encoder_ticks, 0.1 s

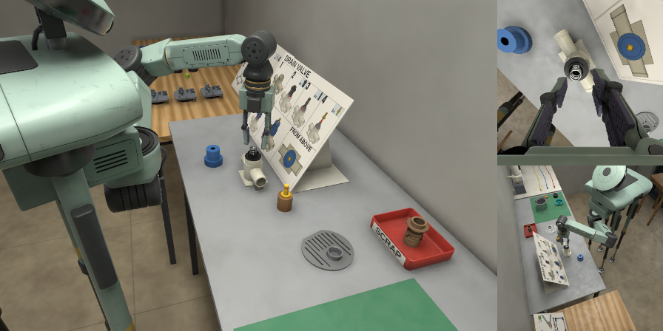R joints -70 110 62 120 58 102 -98, 577 19 138, 0 0 -100, 64 -77 0, 38. Torso joints 584. Base. Camera 58 -619 611, 51 65 -56, 80 -60 2
1254,3305,2759,3412,2707,3205,930,38,584,0,0,2048

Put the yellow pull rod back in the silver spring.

1307,3340,2762,3408,2682,3183,876,38,584,0,0,2048
